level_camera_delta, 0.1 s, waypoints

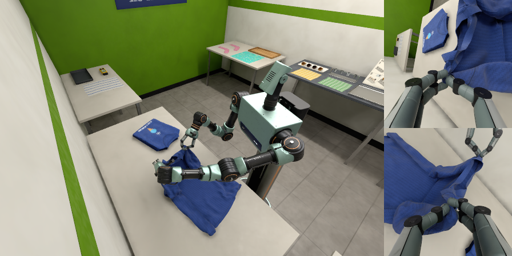R -54 892 792, -45 68 -58, -87 -47 14, 0, tips 0 -5 142, 12 7 144, -12 8 144. L -198 864 627, -29 67 68, 55 70 -45, 0, tips 0 4 141, 12 -8 145, -12 -6 144. Base. Camera 1895, 0 67 75, 100 0 0

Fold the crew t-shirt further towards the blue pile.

R511494495500500501500t500520488i500482491m500483492 L511493495501500501500t500481488i500519491m500516492 B498502500
